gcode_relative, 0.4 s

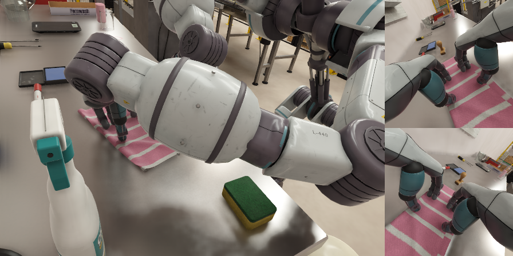R 697 39 24, 16 5 -99, 45 -89 3, 45, tips 22 25 154, 30 91 154, 6 90 155. L 783 68 26, -17 -5 -98, -17 98 -1, 44, tips 21 -26 153, 30 -90 155, 6 -90 154. Camera 880 581 404, -43 -69 -58, -88 46 11

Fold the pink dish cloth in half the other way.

T1 G91 G1 X0.3 Y0.2 Z-5.0 A0.0 B0.0 C0.0 S44.9
T2 G91 G1 X0.3 Y-0.2 Z-7.0 A0.0 B0.0 C0.0 S44.9
T2 M100 (middle) -1.2 -0.5 0.1
